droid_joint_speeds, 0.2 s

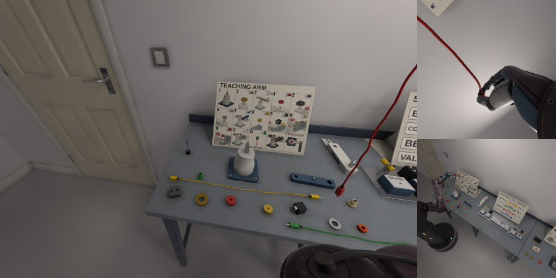R joints 48 137 -3 107 59 -72 -37, 201 -540 622, -14 -98 12, 99 -14 0, 3, tips 16 28 104, 16 47 105, 6 38 53, -9 36 47, -18 35 43. Torso joints 572. Base. Head -30 38. Camera 123 -46 506, 68 -40 -62, -51 -86 0

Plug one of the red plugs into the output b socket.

[0.00, 0.00, 0.00, 0.00, 0.00, 0.00, 0.00, 1.00, 0.000, 0.000, 0.000, 0.000, 0.000, 0.000, 0.000, 0.000, 0.000, 0.000, 0.000, 0.000, 0.000, 0.000, 0.000, 0.000, 0.000, 0.000, 0.00, 0.00, 0.00]
